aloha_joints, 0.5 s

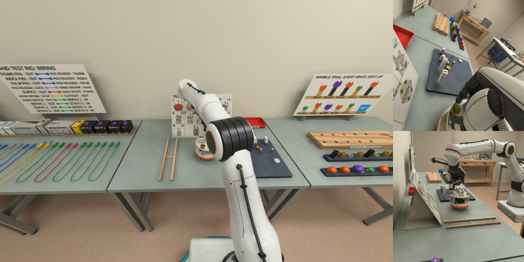R joints -19 36 63 -80 135 81, 646 73 113, 1 -4 -100, -40 -92 3, 17, tips 18 40 176, 21 95 178, 9 62 103, -14 58 92, -30 55 84. Torso joints 358. Base. Camera 27 158 620, 78 1 -62, 1 -100 0
[-0.333, 0.628, 1.100, -1.397, 2.357, 1.412, 0.13, 0.018, 0.040, 0.176, 0.021, 0.095, 0.178, 0.009, 0.062, 0.103, -0.014, 0.058, 0.092, -0.030, 0.055, 0.084, 0.358, 0.000, 0.000, 0.000]

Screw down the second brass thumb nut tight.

[-0.335, 0.636, 1.090, -1.414, 2.374, 1.397, 0.13, 0.022, 0.039, 0.177, 0.021, 0.094, 0.178, 0.009, 0.061, 0.105, -0.014, 0.057, 0.094, -0.029, 0.055, 0.084, 0.357, 0.000, 0.000, 0.000]
